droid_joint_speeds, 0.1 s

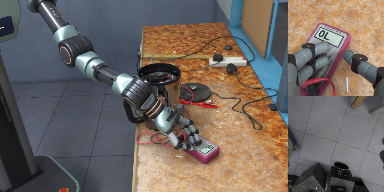R joints 48 8 73 21 -111 29, 652 -246 190, 16 23 -96, 90 -43 5, 126, tips 0 -75 146, 12 74 147, -12 74 147. L joints 46 0 41 -29 -49 122, 783 317 56, 62 36 -70, 39 -91 -13, 20, tips 0 19 145, 12 -18 147, -12 -19 147. Torso joints 671. Camera 1245 -284 704, -63 57 -53, 69 72 -6

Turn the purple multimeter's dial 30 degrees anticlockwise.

[0.00, 0.00, -0.01, 0.00, 0.00, 0.00, 0.00, 0.000, 0.000, 0.000, 0.000, 0.000, 0.000, 0.000, 0.000, 0.000, 0.12, 0.01, -0.22, -0.03, 0.09, 0.06, 0.84, 0.000, 0.000, 0.000, 0.000, 0.000, 0.000, 0.000, 0.000, 0.000, 0.000]
